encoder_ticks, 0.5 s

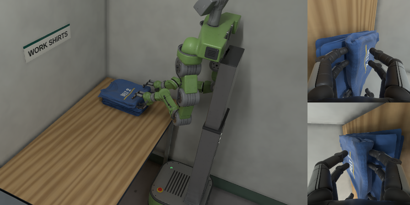R joints -7 -34 9 109 152 33 14, 455 -194 905, 84 -6 -55, -54 4 -84, 50, tips 19 -33 146, 18 33 147, -18 33 147, -18 -33 146. L joints -50 -24 22 88 113 61 50, 462 -21 904, 84 -6 -54, 54 -3 84, 50, tips 19 33 147, 18 -33 146, -18 -33 147, -18 33 146. Torso joints 832. Base. Camera -250 1583 2195, 27 -76 -59, -91 -40 9
1973,1659,2151,3288,3783,2425,2210,50,19,-33,146,18,33,147,-18,33,147,-18,-33,146,1478,1777,2300,3051,3335,2741,2614,50,19,33,147,18,-33,146,-18,-33,147,-18,33,146,832,0,0,2048

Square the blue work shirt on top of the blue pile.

1939,1676,2082,3281,3538,2308,2526,50,19,-33,146,18,33,147,-18,33,147,-18,-33,147,1454,1781,2253,3047,3207,2687,2761,51,19,33,147,18,-33,147,-18,-33,147,-18,33,147,832,0,0,2048
